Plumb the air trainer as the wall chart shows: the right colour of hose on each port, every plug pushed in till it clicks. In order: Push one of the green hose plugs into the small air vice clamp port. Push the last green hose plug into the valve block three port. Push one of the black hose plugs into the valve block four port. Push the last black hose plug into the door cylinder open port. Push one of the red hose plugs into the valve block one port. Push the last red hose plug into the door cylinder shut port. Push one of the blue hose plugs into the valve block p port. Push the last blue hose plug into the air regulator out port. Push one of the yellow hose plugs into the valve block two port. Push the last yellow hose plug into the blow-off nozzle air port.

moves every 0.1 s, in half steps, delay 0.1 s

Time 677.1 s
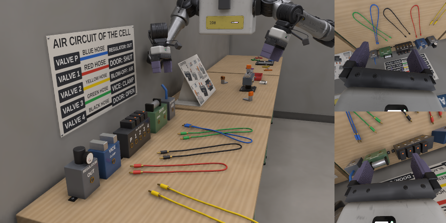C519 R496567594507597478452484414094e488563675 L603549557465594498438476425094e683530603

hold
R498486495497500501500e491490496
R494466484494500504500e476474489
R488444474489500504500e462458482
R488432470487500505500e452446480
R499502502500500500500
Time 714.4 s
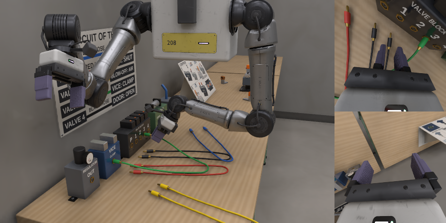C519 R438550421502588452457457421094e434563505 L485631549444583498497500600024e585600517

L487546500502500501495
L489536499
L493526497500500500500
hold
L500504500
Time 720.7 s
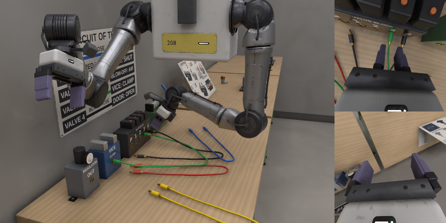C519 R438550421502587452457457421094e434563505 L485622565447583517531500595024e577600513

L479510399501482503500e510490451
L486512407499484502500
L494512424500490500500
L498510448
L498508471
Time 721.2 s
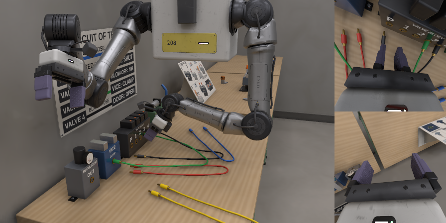C519 R438550421502587452457457421094e434563505 L480624540444582510517500599024e579597502

L499504488
hold
hold
hold
hold
L492514503499498502500
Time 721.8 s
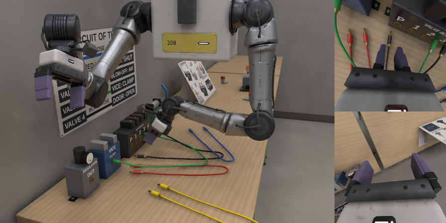C519 R438550421502587452457457421094e434563505 L480625536444582510517500599024e580597499

L483532503
L475548506500498500500
L473554505
L478554505500498500500
L483548503500498500495
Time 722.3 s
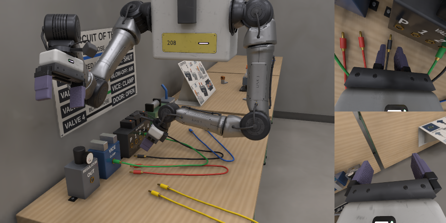C519 R438550421501588452457457421094e434563505 L475634537443582509515500599024e577598503

L490538502
L493524501
L497512501
L500504500
hold
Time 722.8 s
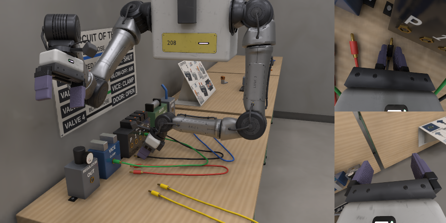C519 R438550421502587452457457421094e434563505 L472643538443582508515500599019e575598505

L500502500500500500481
hold
hold
hold
hold
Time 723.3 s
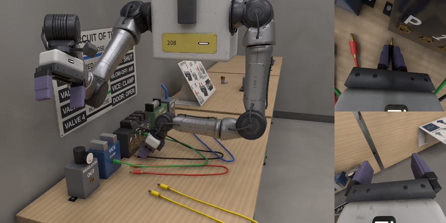C519 R438550421502588452457457421094e434563505 L472643538443582508515500599012e575598505

hold
L509484495e505496485
L519460492
L531434490500502500500
L541424497500504500500
L545432526500508500500
